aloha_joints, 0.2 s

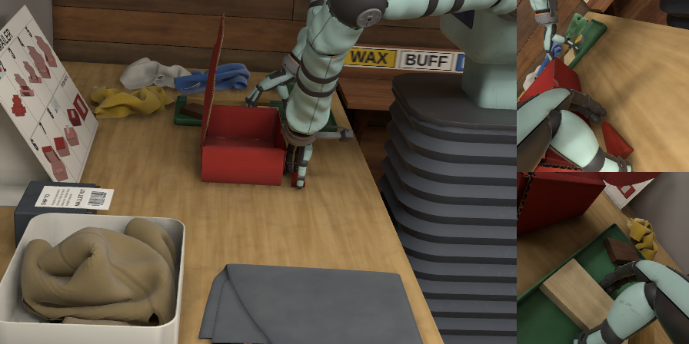R joints 64 70 -109 115 19 -54 125, 402 -289 16, 0 0 -100, 100 1 0, 65, tips 12 0 105, 18 78 105, 4 79 105. L joints 87 37 -126 100 -29 -2 107, 369 58 15, 1 0 -100, -7 100 0, 61, tips 12 -2 105, 18 -76 105, 3 -76 105. Torso joints 315. Base. Camera 569 1490 645, -8 -91 -40, -100 5 7
[1.513, 0.645, -2.202, 1.748, -0.508, -0.031, 1.864, 0.76, 0.012, -0.002, 0.105, 0.018, -0.076, 0.105, 0.003, -0.076, 0.105, 1.115, 1.219, -1.907, 2.006, 0.340, -0.946, 2.177, 0.81, 0.012, 0.000, 0.105, 0.018, 0.078, 0.105, 0.004, 0.079, 0.105, 0.315, 0.000, 0.000, 0.000]

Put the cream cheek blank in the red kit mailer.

[1.513, 0.645, -2.202, 1.748, -0.507, -0.031, 1.864, 0.65, 0.012, -0.007, 0.105, 0.018, -0.072, 0.105, 0.003, -0.071, 0.105, 1.116, 1.218, -1.908, 2.003, 0.341, -0.942, 2.175, 0.69, 0.012, 0.005, 0.105, 0.018, 0.072, 0.105, 0.004, 0.074, 0.105, 0.315, 0.000, 0.000, 0.000]
